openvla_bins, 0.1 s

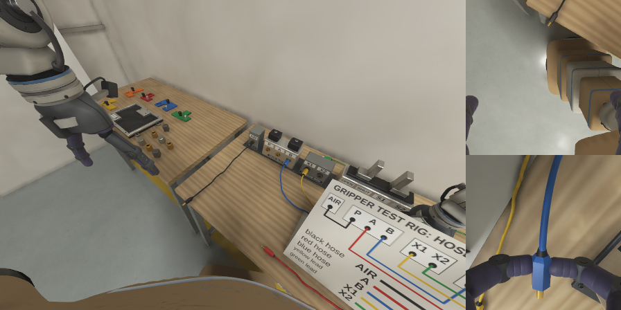R 524 256 495, 0 68 74, 11 -73 67, 10, tips 0 -15 129, 0 11 128. L -233 21 317, 0 68 73, 99 11 -10, 126, tips 0 75 146, 0 -74 147. Base. Camera 1452, 0 -68 -73

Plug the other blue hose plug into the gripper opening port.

118 119 133 128 115 115 0 128 128 128 128 128 128 128 128 129 128 128 128 255 128 128 128 128 128 128 128 128 128
